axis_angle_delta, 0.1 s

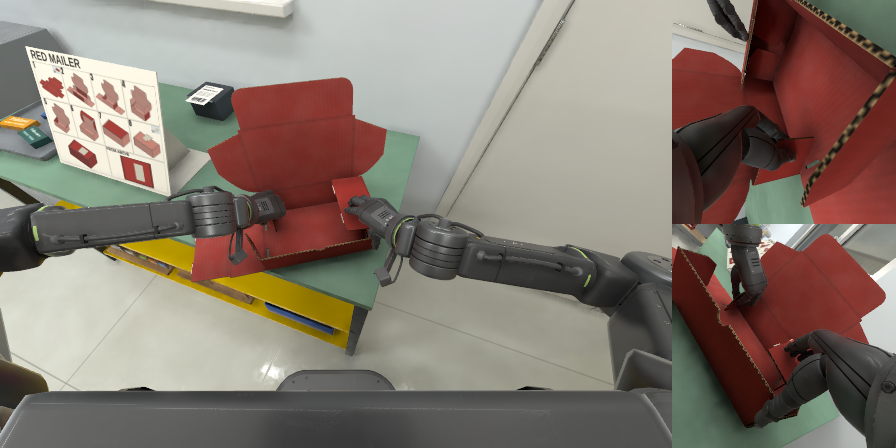R 431 -57 842, 36 14 -92, 74 56 37, 81, tips 13 -10 103, 18 89 104, 3 90 105, -11 90 102, -23 86 87. L 485 156 804, 44 27 -86, -49 87 3, 0, tips 13 -34 104, 18 -44 106, 3 -43 105, -10 -42 102, -23 -40 91. Base. Head 0 54. Camera 125 0 1282, 58 0 -81, 0 -100 0

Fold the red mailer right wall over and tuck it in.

right position: 0.0 0.0 -0.1; rotation: -0.59 0.42 0.69 0.1; thumb: 0.1 0.5 0.1; index: 0.0 -0.1 0.0; middle: 0.0 0.0 0.0; ring: 0.0 0.0 0.0; little: -0.1 0.2 -0.2
left position: 0.1 0.1 -0.1; rotation: -0.65 0.38 0.65 0.1; gripper: 0.1; thumb: 0.2 -3.3 -2.0; index: -0.3 2.4 -1.5; middle: 0.1 0.6 -0.3; ring: 0.0 0.2 0.0; little: 0.2 0.3 -0.1
head: -0.1 0.0
